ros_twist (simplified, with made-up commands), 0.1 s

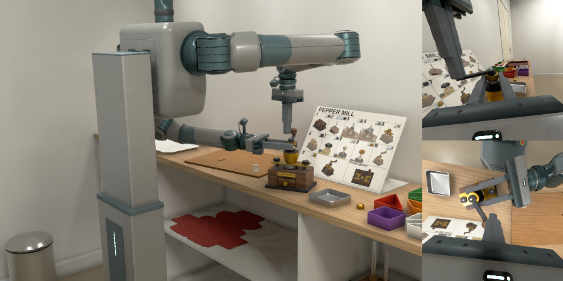R 560 -59 204, -1 0 -100, 2 100 0, 0. L 516 -127 163, 41 -91 0, -91 -41 1, 35. Base. Camera -842 -1400 607, 59 78 -22, 79 -61 -3

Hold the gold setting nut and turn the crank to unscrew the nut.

right_twist: {linear: {x: 0.072, y: -0.130, z: -0.006}, angular: {x: 0.00, y: 0.00, z: 0.00}}
right_gripper: {position: 0.000}
left_twist: {linear: {x: 0.000, y: 0.000, z: 0.000}, angular: {x: 0.00, y: 0.00, z: 0.00}}
left_gripper: {position: 0.020}
cmd_vel: {linear: {x: 0.000, y: 0.000}, angular: {z: 0.00}}
